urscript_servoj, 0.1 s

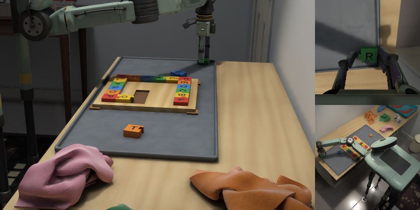R joints 1 99 -93 64 -81 91 -112, 781 330 37, 0 0 -100, 10 100 0, 63. Torso joints 555. Base. Camera 819 -1593 517, -11 93 -34, 99 12 1
servoj([0.0206, 1.7271, -1.6219, 1.1090, -1.4077, 1.5949, -1.9553])
rq_move(122)
set_torso([0.555])
set_base([0.000, 0.000, 0.0000])

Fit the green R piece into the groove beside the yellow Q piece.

servoj([0.0207, 1.7235, -1.6235, 1.1082, -1.4095, 1.5919, -1.9563])
rq_move(167)
set_base([0.000, 0.000, -0.0001])
